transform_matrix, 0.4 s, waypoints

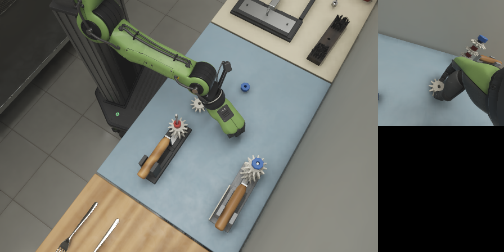R 519 -311 20, 10 14 -98, 82 -57 0, 18, tips 15 23 125, 14 69 127, 7 43 74, -10 40 66. Base. Camera 515 -679 916, -13 34 -93, 95 32 -1
matrix: 0.563 0.820 0.103 0.519 0.807 -0.573 0.143 -0.311 0.177 0.002 -0.984 0.020; gripper: 0.018; thumb: 0.015 0.023 0.125; index: 0.014 0.069 0.127; middle: 0.007 0.043 0.074; ring: -0.010 0.040 0.066
base: 0.000 0.000 0.000

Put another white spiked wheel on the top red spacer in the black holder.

matrix: 0.565 0.819 0.099 0.518 0.807 -0.573 0.144 -0.312 0.175 -0.001 -0.985 0.022; gripper: 0.003; thumb: 0.016 0.033 0.123; index: 0.016 0.057 0.124; middle: 0.007 0.043 0.071; ring: -0.010 0.040 0.063
